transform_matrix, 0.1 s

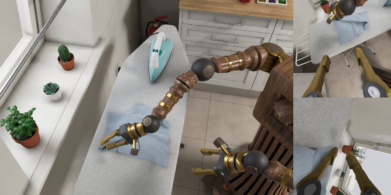R 801 -334 933, 83 -33 -44, 35 -29 89, 25. L 561 -33 1022, 41 -65 -64, -85 -53 0, 70. Camera 944 281 2007, -30 -54 -79, -85 53 -4
right matrix: 0.423 0.354 0.834 0.801 0.897 -0.290 -0.333 -0.334 0.124 0.889 -0.441 0.933; gripper: 0.025
left matrix: 0.340 -0.847 0.408 0.561 -0.543 -0.531 -0.651 -0.033 0.768 0.000 -0.641 1.022; gripper: 0.070

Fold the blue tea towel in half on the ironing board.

right matrix: 0.560 0.250 0.790 0.773 0.770 -0.509 -0.385 -0.337 0.306 0.824 -0.478 0.969; gripper: 0.030
left matrix: 0.339 -0.847 0.409 0.561 -0.543 -0.531 -0.651 -0.033 0.768 -0.001 -0.640 1.023
